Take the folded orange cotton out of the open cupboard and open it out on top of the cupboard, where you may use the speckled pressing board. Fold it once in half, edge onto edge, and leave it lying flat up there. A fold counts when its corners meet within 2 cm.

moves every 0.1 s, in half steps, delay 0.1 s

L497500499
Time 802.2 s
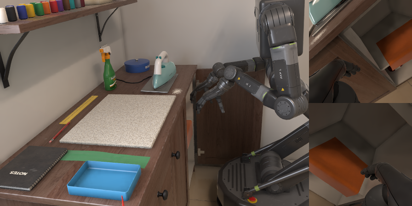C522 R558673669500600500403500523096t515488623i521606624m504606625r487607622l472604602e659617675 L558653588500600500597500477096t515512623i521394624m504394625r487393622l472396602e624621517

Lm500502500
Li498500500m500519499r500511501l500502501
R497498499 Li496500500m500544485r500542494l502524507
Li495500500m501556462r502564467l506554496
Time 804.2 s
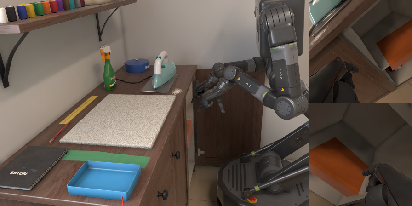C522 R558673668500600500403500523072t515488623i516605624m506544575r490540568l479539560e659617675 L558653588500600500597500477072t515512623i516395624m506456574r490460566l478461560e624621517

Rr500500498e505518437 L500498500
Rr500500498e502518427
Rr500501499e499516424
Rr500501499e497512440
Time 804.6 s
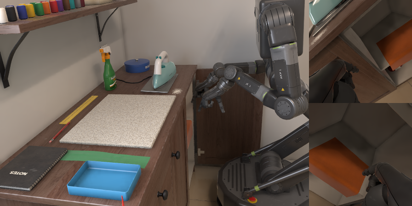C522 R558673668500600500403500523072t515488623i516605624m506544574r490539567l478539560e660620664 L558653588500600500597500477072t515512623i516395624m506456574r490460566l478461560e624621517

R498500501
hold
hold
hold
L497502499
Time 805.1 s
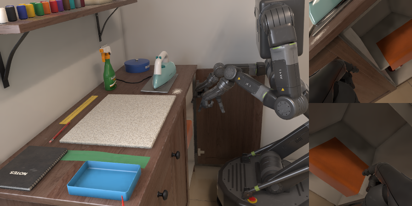C522 R558673669500600500403500523072t515488623i516605624m506544574r490540566l478539560e659621657 L558653588500600500597500477072t515512623i516395624m506456574r490460566l478461560e624621517

R499508498e499508498 L497508499e500506500
R500522500e499520498 L500522500e500520500
R502538499499500498500e500534500 L500536500499500498500e500536500
R500550500e501544502 L500548500e502544499
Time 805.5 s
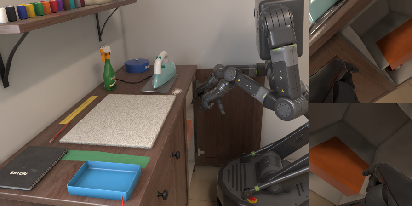C522 R558675668500600500403500523072t515488623i516605624m506544574r490540566l478539560e659623657 L558655588500600500597500477072t515512623i516395624m506456574r490460566l478461560e624622517

R499558498e499546503 L499558498e502546499
R499558498e501546502 L500558500e503546497
R500550500e501546502 L500552500e501546497
R500546500e501546502 L498546501e500548500
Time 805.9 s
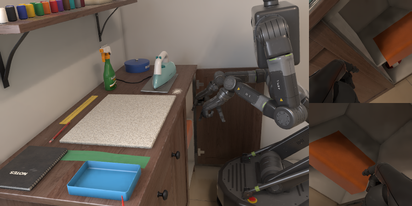C522 R558687668501600500403501523072t515488623i516605624m506544574r490540566l478539560e659631657 L559667588501600500597499477072t515512623i516395624m506456574r490460566l478461560e624631517

R500548500e498546501 L497548499e500546500
R500548500499500498500e498546501 L497548499499500498500e500546500
R498544501e498546501 L500544500e500546500
R498542501e499546503 L500542500e500546500
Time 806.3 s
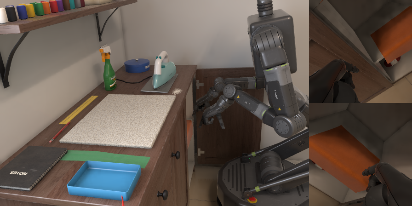C522 R559697668501600499403501523072t515488623i516605624m506544574r490540566l478539560e659641657 L559676588501600499597499477072t515512623i516395624m506456574r490460566l478461560e624640517

R500544500e501546502 L498542501e500546500
R498540501e501544502 L497540499e500546500
R497538499501500502500e501544502 L496538502501500502500e500544500
R496530500e502544504 L498532501e501546502
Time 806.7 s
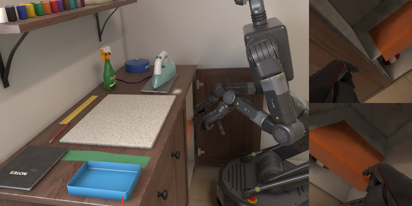C522 R558705668501600499403501523072t515488623i516605624m506544574r490540566l478539560e659649658 L559685588501600499597499477072t515512623i516395624m506456574r490460566l478461560e624649517

R496518502e502536504 L496518502e499538503
R496502502e499520503 L497504499501500502500
R496496502501500502500e501504502
hold
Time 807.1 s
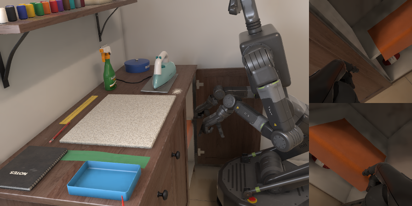C522 R558708669500600500403500523072t515488623i516605624m506544574r490540566l478539560e659656658 L558688588500600500597500477072t515512623i516395624m506456574r490460566l478461560e624657517

hold
L500502500
R499500498t500502500i500499500 L499502503t500498500i500501500
R484484498503500512500t500507502i499493502e503496512 L496508520503506507500t500493502i500507502
R466466498507500525500t500512501i500489501e507494515 L488516541506514519500t500488501i500511501
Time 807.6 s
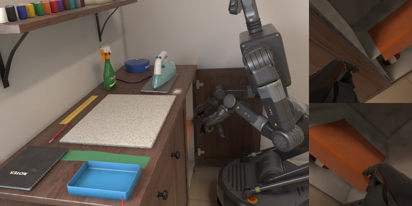C522 R558708669500600500403500523071t515488623i516605624m506544574r490540566l478539560e659656658 L558688588500600500597500477071t515512623i516395624m506456574r490460566l478461560e624656517

R446460498508500533500t500515501i500485501e498500501 L483524556510518526500t500485501i500515501
R435464496509500535500i500488500e486508493 L479528562510520528500i499512500
R422474498509500535500t500510500i500490500e469514499 L478532564513520529500t500490500i500510500
R414482499508500533500t500505500e457516513 L474534564513520529500t500496500i500505500
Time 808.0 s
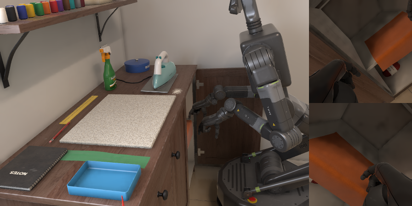C522 R548701668480598505405480523048t515504625i515589625m506544574r490540566l478539560e659656659 L555692598485599506593516467048t515496625i515411625m506456574r490460566l478461560e622657517

R406492500507500530500t500501500i500499500e442520513 L472536565515520528500t500495500i500504500
R402500502506500528500t500501500i500498500e432520515 L470536564515520528500t500495500i500504500l501500499
R402508502506500524500t500511499i500489499m500500498r500500498l501500498e428520510 L472536559513518525500t500501500i500501500l501500500
R409510503505500520500t500502500i500499500m501500500r501500500l501500500e429518497 L472534550512514521500t500499500i500502500
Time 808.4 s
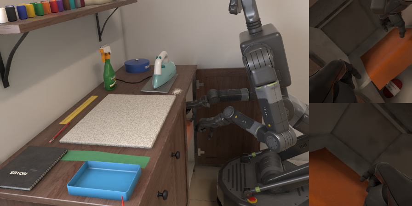C522 R529699668461591510411459521042t515508625i515585626m506544574r490540566l478539560e648660661 L549699611468593517583536457039t515490625i515417625m506456574r490460566l478461560e618659520

R418510504503500516500r500500501e429516484 L472532541513512518500i500499500
R424510508503500512500t500496500m500500501r500500501l500500501 L475532533511510515500
R430510510504500509500 L477528526509508511500e477508517
R434512510503500507500 L478526523507506510500e464508512
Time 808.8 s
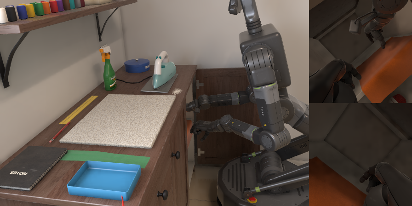C522 R512701669450586512416449520038t515510625i515583626m507544574r490540566l479539560e634663660 L543705620458587527573550454038t515490625i515417625m506456574r490460566l479461560e615661525

R436512509501500506500 L477526521507506510500e459508512
R439512510501500506500 L479526521507506510500
R458506508 L484518514505504506500
R481502502
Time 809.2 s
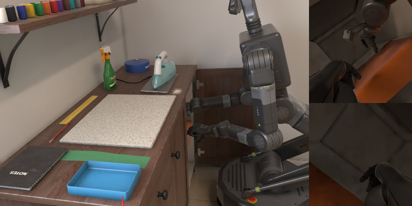C522 R500703671447584513418446519038t515510624i515583626m506544574r490540566l479539560e621664657 L539710624454583532568556453038t515489625i515417625m506456574r490460566l479461560e608663528

hold
hold
hold
hold
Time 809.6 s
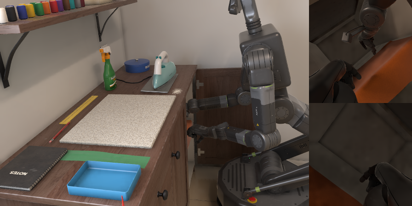C522 R496704672446583513419444519038t515510624i515583626m506544574r490540566l479539560e619664657 L537711625453581534567558453038t515489625i515417625m506456574r490460566l479461560e607663529

L499496498
R502496499
hold
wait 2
R500504500
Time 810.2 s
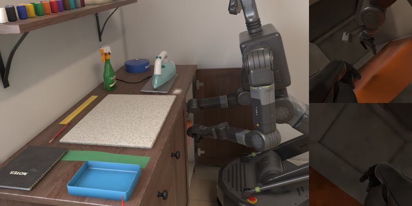C522 R497704672446583513419444519038t515510624i515583626m506544574r490540566l479539560e619664657 L537711625453581534567558453038t515489625i515417625m506456574r490460566l479461560e607663529

R500510500
R500512500
R500510500
R496506500
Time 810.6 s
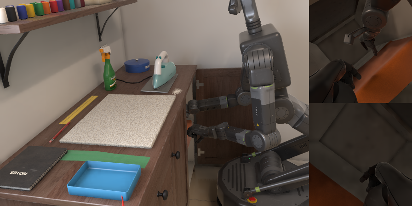C522 R496706672446583513419444519038t515510624i515583626m506544574r490540566l479539560e618664656 L537711625453581534567558453038t515489625i515417625m506456574r490460566l479461560e607663529

R491500500
R481498502
R475498503
R469498505
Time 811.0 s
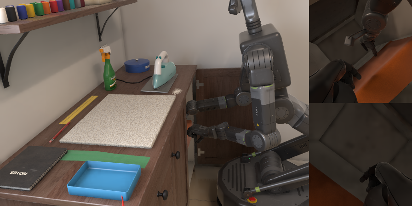C522 R494707672446583513419444519038t515510624i515583626m506544574r490540566l479539560e616663655 L537711625453581534567558453038t515489625i515417625m506456574r490460566l479461560e607663529

R469498505
R469496505
R469496503
R470498502
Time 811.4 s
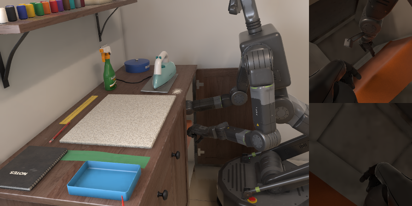C522 R488707673446583513419444519038t515510624i515583626m506544574r490540566l479539560e610662656 L537711625453581534567558453038t515489625i515417625m506456574r490460566l479461560e607663529

R470498502
R481498502
hold
hold
